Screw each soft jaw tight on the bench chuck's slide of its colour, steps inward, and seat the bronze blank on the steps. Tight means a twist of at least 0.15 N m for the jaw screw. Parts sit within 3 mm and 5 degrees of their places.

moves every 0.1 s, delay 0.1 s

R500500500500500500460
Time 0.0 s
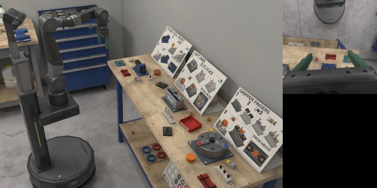C534 R435746776500600500448500585110e353688735

R507504499500502500460
R517510497500506500460
R530518496500510500460
R541524496500513500465
R548528495500515500500
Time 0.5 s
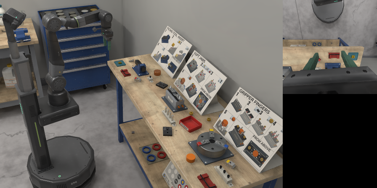C534 R444752775500600500457500590069e358688738

R550530493500516500500
R550530492500516499500
R550530494500516499500
R550530494500516499500
R550529494500516499500
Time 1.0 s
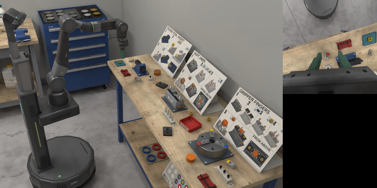C534 R471768772499600500485500599050e381693748

R549531494500516499500
R546534494500516499500
R538540496500516499500
R528546497500516499500
R517547499500515499500
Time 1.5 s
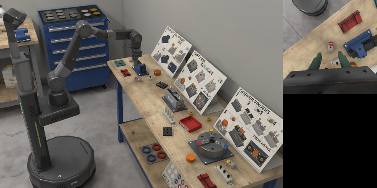C534 R494785769499600500512500599050e406705754

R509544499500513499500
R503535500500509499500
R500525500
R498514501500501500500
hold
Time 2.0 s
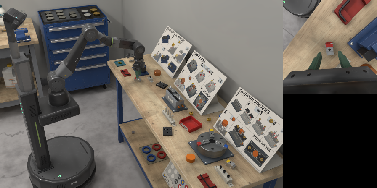C534 R500807769500600500532500595050e415712756

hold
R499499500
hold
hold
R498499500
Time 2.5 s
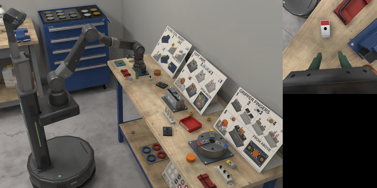C534 R499808769500600500532500595050e415712756

hold
hold
R497497500
R488491503500501500500
R477485506500502500500
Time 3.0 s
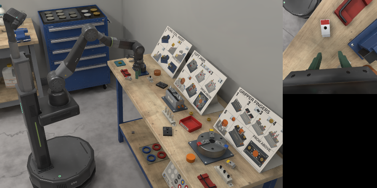C534 R499808769500600500532500595050e415712756

R465488509500502499500
R459497510500502500500
R466505508
R478509505500501500500
R490506502
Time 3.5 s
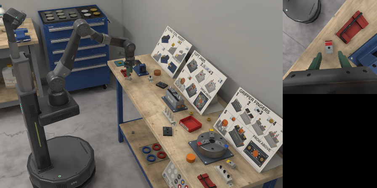C534 R482805774500600500535500594050e402703756

R496501501
hold
hold
R499511499
R499523499
R500524499
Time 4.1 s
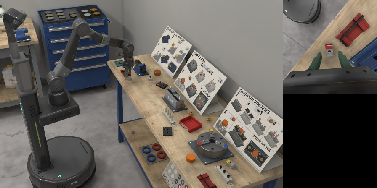C534 R480808774500600500535500594050e402703756

R500516499
R499508499
hold
hold
R499499500500500500460
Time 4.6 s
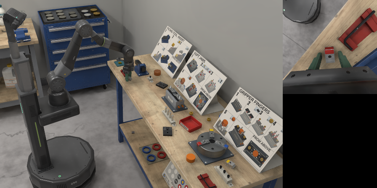C534 R480816774500600500535500594050e405706758

R499499500500500500460
R499499500500500500460
hold
R499499500500500500468
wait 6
R499488500
R499474500
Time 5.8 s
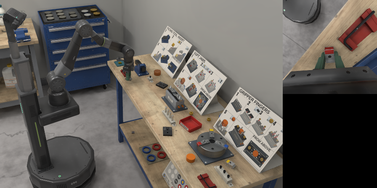C534 R480816774500600500535500594026e405706758

R498460499
R498452499
R499448500
R499449501
R499455501
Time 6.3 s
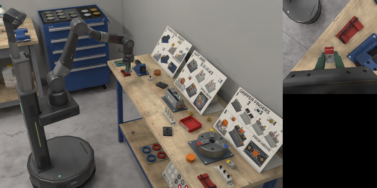C534 R480795774500600500535500594026e397700754

R499463499
R499478499
hold
hold
hold
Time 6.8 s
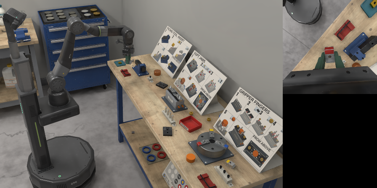C534 R480780774500600500535500594026e393698752

hold
B500497500
B501491500
B502485500
B502479500
B503472501
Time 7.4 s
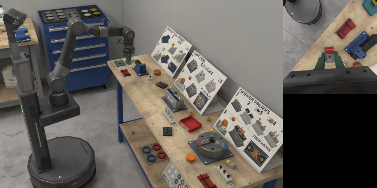C534 R482780771500600500535500594026e395698750

B503466501
B504461500
B504456500
R500499499 B505451501
B506447501
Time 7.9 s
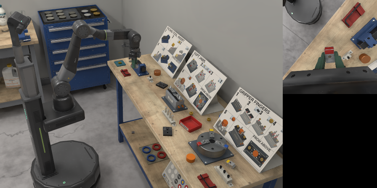C534 R493780756500600500535500594026e407698734

B506443501
B506439501
B506435501
B507432501
B507430501
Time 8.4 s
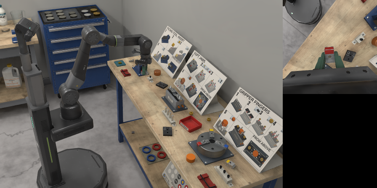C534 R510780734500600500535500594026e426698709

B508429501
B508428501
B507427501
B507426501
B507427501
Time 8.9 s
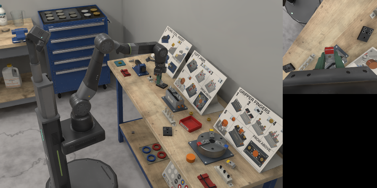C534 R534780704500600500534500594026e450698679

B508428501
B507430501
B507432501
B507435501
B506438501
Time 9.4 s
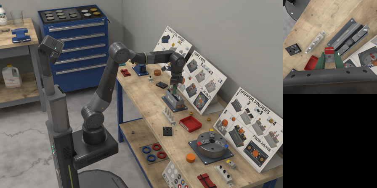C534 R558780674500600500534500594026e473698648

B506441500
B505445500
B505449501
B505454501
B504460501
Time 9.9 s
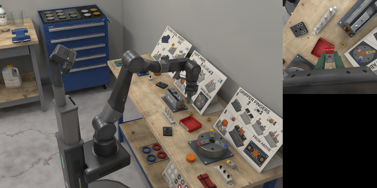C534 R579780646500600500534500594026e493698624

B504466500
B503471500
B502476500
B502483501
B501489500
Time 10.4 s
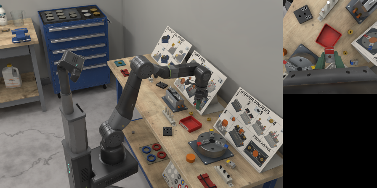C534 R591780633500600500534500594026e504698610

hold
hold
hold
hold
hold
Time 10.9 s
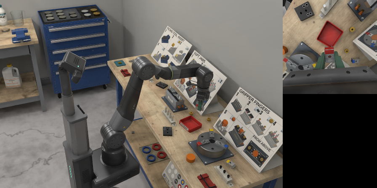C534 R592780631500600500534500594026e505698608

R500500481500493500500
R500500462500486500500
R500501448500482500500
R500501444500480500500
R500501442500479500500
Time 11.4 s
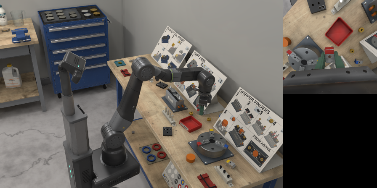C534 R592781617500600500517500599026e504697603

R500502441499479500500
R499505442499479500500
R499507445500480500500
R499515455500482500500
R499524468499485499500
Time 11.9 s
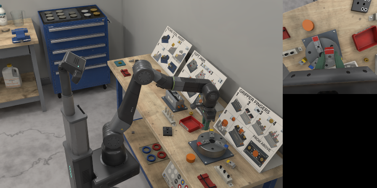C534 R593783586499600501478499598026e505696592

R500525484499490499500
R500519495499495500500
R499510499
hold
hold
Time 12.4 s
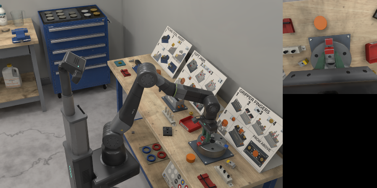C534 R593794577499600500462500593026e509698590

R499499501
hold
hold
R500504501
R500508502
